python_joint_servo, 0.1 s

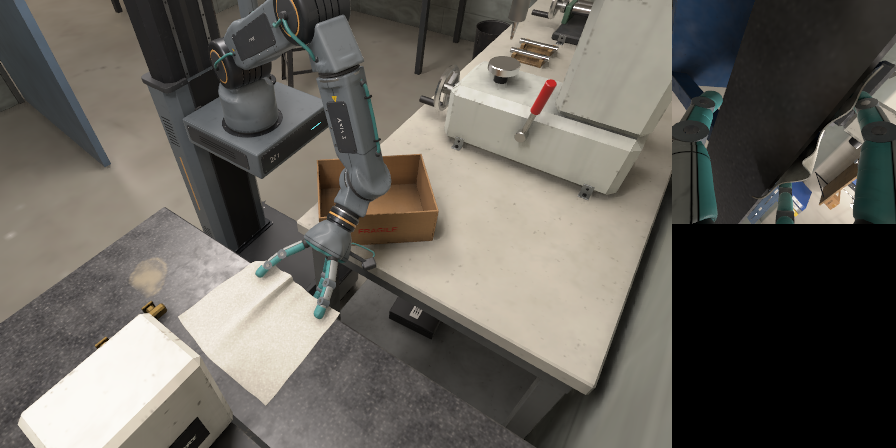R joints 16 52 108 -106 63 138, 513 -338 74, -2 -83 -56, -2 -56 83, 142, tips 0 -82 146, 72 44 145, -72 44 145. Torso joints 496. Camera 866 -655 771, -43 53 -73, 80 60 -3
arm.servo_j([0.276, 0.902, 1.878, -1.858, 1.093, 2.407])
arm.gripper.move(0.142)
arm.move_thumb(0.000, -0.082, 0.146)
arm.move_index(0.072, 0.044, 0.145)
arm.move_middle(-0.072, 0.044, 0.145)
torso.move(0.496)

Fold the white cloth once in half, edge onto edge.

arm.servo_j([0.280, 0.904, 1.878, -1.849, 1.080, 2.411])
arm.gripper.move(0.135)
arm.move_index(0.065, 0.029, 0.150)
arm.move_middle(-0.069, 0.029, 0.150)
